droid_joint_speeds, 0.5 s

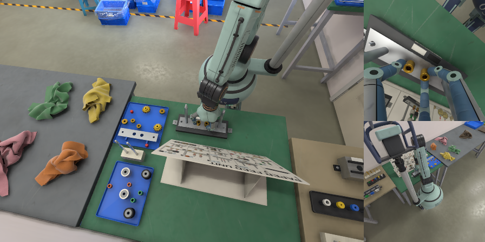R joints 19 4 143 10 23 -120, 248 -91 798, 0 0 -100, -4 100 0, 38, tips 0 -51 146, 13 9 146, -13 8 146. Torso joints 155. Base. Camera 617 -118 1484, -47 -11 -88, -18 98 -3

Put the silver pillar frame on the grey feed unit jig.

[0.00, 0.00, 0.00, 0.00, 0.00, 0.00, 0.68, 0.000, -0.034, 0.002, 0.036, 0.024, 0.018, -0.034, 0.019, 0.016, 0.000, 0.000, 0.000, 0.000]
